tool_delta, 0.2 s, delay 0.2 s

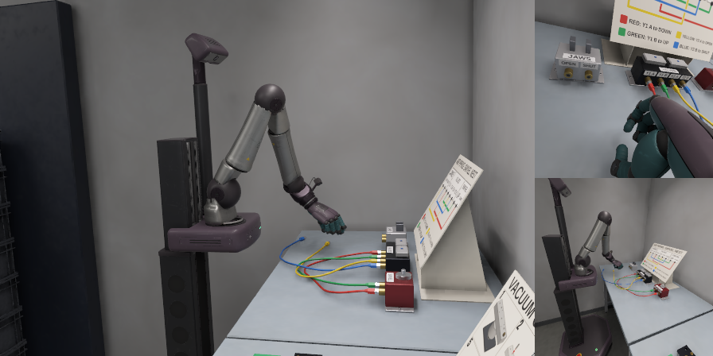R 220 447 1728, 22 95 21, 73 -2 -69, 9, tips 17 30 106, 18 65 108, 6 44 74, -10 40 66, -21 39 59. Base. Camera 510, -1 13 99, 100 5 0

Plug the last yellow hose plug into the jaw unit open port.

R512439528514501465499t500500500i500499500m500500500r500500500l500500500 B500500500
